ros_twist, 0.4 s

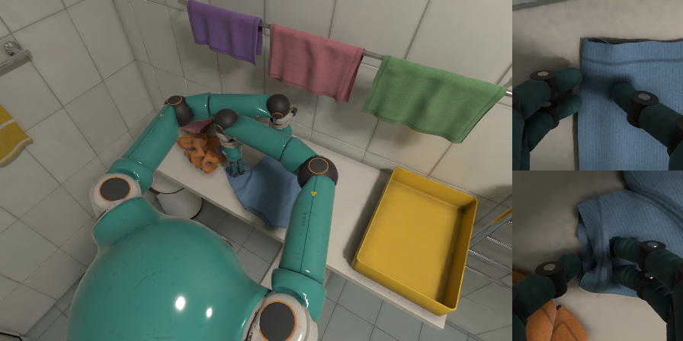R 441 181 880, 9 5 -99, -52 -85 -9, 24, tips 0 -21 146, 12 20 147, -12 20 146. L 629 107 880, 28 7 -96, -13 -99 -11, 23, tips 0 20 145, 12 -20 147, -12 -20 147. Base. Camera -10 -258 1667, 48 37 -79, 58 -81 -2

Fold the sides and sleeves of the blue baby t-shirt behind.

right_twist: {linear: {x: 0.001, y: 0.001, z: 0.000}, angular: {x: 0.00, y: 0.00, z: 0.00}}
right_gripper: {position: 0.021}
right_thumb: {thumb_x: 0.000, thumb_y: 0.004, thumb_z: -0.001}
right_index: {index_x: 0.000, index_y: -0.005, index_z: -0.001}
right_middle: {middle_x: 0.000, middle_y: -0.004, middle_z: -0.001}
left_twist: {linear: {x: 0.000, y: 0.001, z: -0.002}, angular: {x: 0.00, y: 0.00, z: 0.00}}
left_gripper: {position: 0.006}
left_thumb: {thumb_x: 0.000, thumb_y: -0.022, thumb_z: -0.008}
left_index: {index_x: 0.000, index_y: 0.020, index_z: -0.006}
left_middle: {middle_x: 0.000, middle_y: 0.020, middle_z: -0.006}
cmd_vel: {linear: {x: 0.000, y: 0.000}, angular: {z: 0.000}}
